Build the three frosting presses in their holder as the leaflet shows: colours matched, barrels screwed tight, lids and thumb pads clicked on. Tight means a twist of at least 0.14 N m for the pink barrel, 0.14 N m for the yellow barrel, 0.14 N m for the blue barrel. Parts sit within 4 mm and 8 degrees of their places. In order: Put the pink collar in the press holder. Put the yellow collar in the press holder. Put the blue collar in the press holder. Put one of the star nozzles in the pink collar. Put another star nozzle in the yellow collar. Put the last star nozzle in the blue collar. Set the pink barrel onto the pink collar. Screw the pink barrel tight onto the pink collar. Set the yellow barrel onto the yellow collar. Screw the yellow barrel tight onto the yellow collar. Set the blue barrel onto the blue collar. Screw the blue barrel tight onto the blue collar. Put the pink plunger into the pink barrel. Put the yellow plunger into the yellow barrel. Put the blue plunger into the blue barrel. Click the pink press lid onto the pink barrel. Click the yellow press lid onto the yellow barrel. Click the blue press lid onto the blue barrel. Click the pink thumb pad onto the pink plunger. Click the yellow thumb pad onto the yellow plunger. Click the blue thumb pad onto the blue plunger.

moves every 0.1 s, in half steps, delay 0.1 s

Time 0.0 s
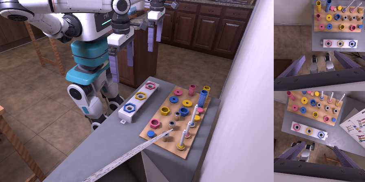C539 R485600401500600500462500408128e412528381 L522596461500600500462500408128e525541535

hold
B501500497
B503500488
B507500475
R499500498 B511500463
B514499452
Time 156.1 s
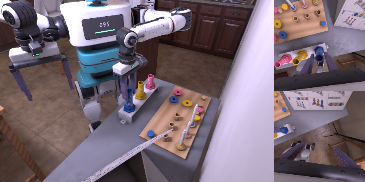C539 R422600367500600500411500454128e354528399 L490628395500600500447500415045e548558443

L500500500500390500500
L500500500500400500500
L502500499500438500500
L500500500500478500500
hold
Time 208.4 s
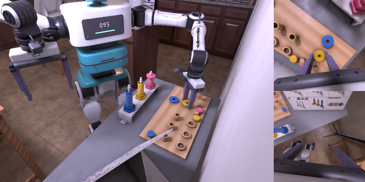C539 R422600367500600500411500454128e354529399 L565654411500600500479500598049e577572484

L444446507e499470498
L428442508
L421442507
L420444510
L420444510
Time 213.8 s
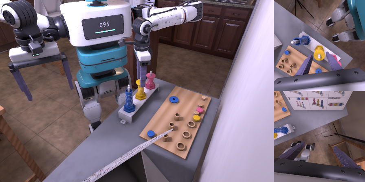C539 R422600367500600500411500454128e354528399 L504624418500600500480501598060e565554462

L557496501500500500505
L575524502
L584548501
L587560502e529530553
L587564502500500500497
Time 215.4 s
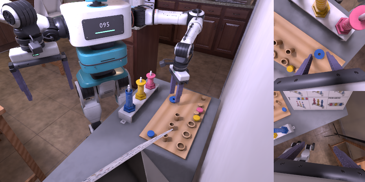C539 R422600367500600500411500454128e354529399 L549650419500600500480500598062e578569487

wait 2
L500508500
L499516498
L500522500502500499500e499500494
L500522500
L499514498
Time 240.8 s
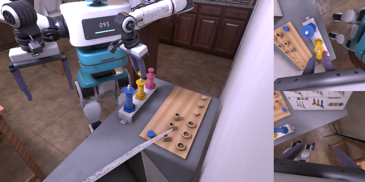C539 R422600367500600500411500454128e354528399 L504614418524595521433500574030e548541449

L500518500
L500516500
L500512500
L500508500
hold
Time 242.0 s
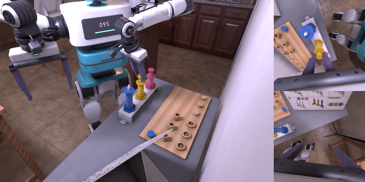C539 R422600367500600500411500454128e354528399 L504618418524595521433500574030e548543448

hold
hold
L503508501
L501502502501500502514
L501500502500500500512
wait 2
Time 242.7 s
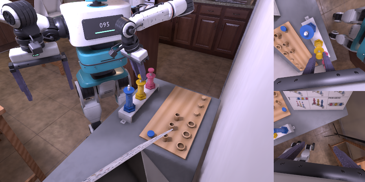C539 R422600367500600500411500454128e354529399 L505618418523595521433500574030e548543449

hold
hold
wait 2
L500484500
L501464497
L501452490498498501500
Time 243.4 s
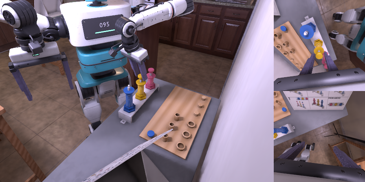C539 R422600367500600500411500454128e354528399 L505616418524595521433500574042e548543449

L503452477498498504505e495478508
L509474448495496508500e492492498
L513502420492492510500e492512486
L515530407490492511497e491528477
L515550407489492509500
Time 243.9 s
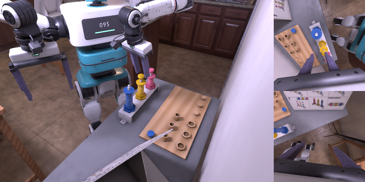C539 R422600367500600500411500454128e354528399 L506608410519596519431499572047e547541449

L515564412489492509500
L515570415487494510500
L514574417486494508500
L512576418488492507500
L512578418488494507500e473548474
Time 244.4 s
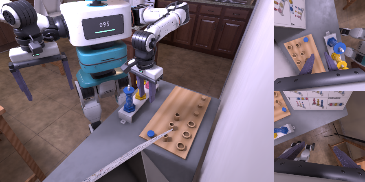C539 R422600367500600500411500454128e354528399 L510625384508599510426499567044e543553441

L513576420488494507500e470548476
L511570428488494507500e467548475
L508562439490494506500
L505548462
L503532482496500500500
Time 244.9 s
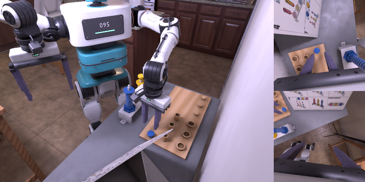C539 R422600367500600500411500454128e354529399 L513644364500600502422499562044e534567434

L500518493496500500500
hold
hold
hold
hold
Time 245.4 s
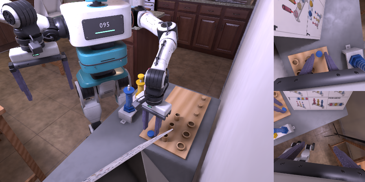C539 R422600367500600500411500454128e354529399 L514649362500600500421500562044e533570434

L502510499
L502520499
L500526500
L500526500
L500520500
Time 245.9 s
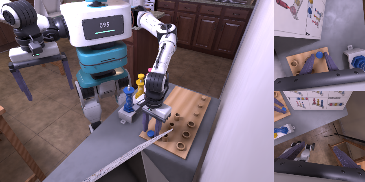C539 R422600367500600500411500454128e354529399 L514653362500600500421500562044e533572433

L500510500
L500504500
hold
L500500500500500500460
L500500500500500500460
L500500500500500500460
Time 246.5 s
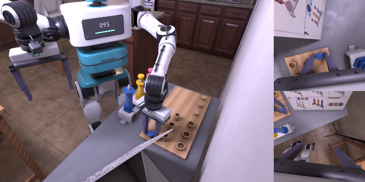C539 R422600367500600500411500454128e354529399 L514655362500600500421500562044e532574433

L500500500500500500464
hold
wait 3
L498486501
L496468505
L488446519
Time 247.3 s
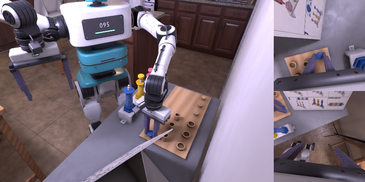C539 R422600367500600500411500454128e354529399 L514654362500600500421500562030e532573433

L478432534e532448516
L470424543
L466422548
L462422550
L465420551
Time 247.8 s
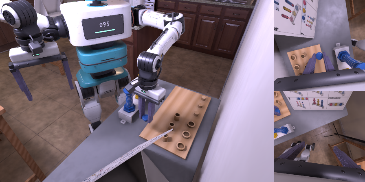C539 R422600367500600500411500454128e354528399 L508636371500600499421501562030e541560438

L465420551e512450521
L465422551e507448519
L463426552e504454519
L462430553e501458518
L462452553
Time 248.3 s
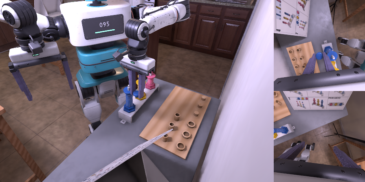C539 R422600367500600500411500454128e354528399 L498614384500600499421501562030e544547444

L465476551
L475494536
L486502520
L493506509
hold
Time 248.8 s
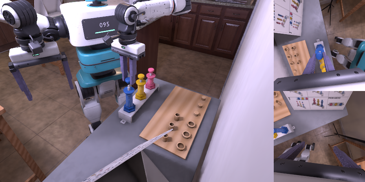C539 R422600367500600500411500454128e354528399 L490608395500600500421500562030e545542447

hold
hold
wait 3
L501504497
L501510497
L502516499
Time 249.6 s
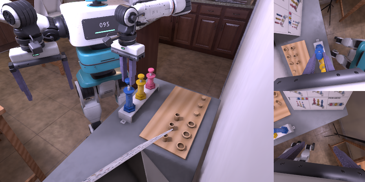C539 R422600367500600500411500454128e354528399 L490609395500600500421500562030e545543447

L500516500
L500514500
L500512500
L500508500
L500504500
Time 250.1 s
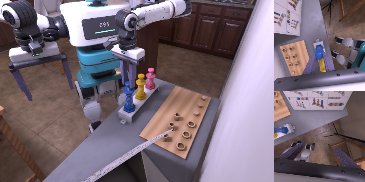C539 R422600367500600500411500454128e354528399 L490612395500600500421500562030e546545446

hold
hold
L500508500
L500510500
L501514502
L501516502
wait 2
L502508499
L502502499502500499514
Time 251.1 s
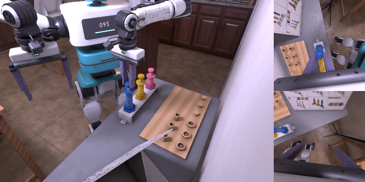C539 R422600367500600500411500454128e354528399 L490613395500600500421500562030e546545446

L500500500502500499512
hold
hold
L500498500
L500486500e499486505
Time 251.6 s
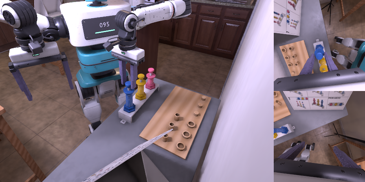C539 R422600367500600500411500454128e354528399 L490613395500600500421500562042e546545446

L500470500
L495446503
L486426508
L477426516
L472440519
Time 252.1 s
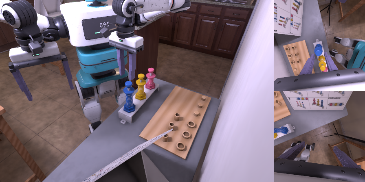C539 R422600367500600500411500454128e354528399 L489602396500600500421500562042e544540447

L478460513e484474505
L486478508500500500500
L493490504
hold
hold
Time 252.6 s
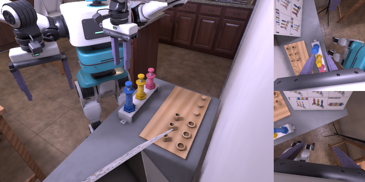C539 R422600367500600500411500454128e354528399 L484592399500600500421500562042e540534448

hold
hold
hold
hold
hold
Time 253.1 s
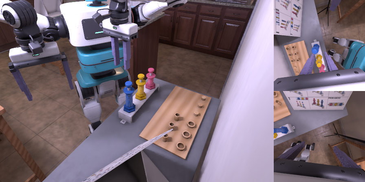C539 R422600367500600500411500454128e354528399 L484592399500600500421500562042e540534448

hold
hold
hold
hold
hold
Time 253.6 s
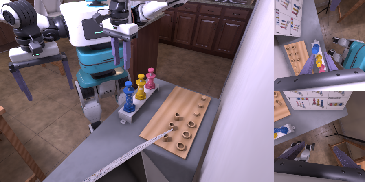C539 R422600367500600500411500454128e354528399 L484592399500600500421500562042e540534448

done
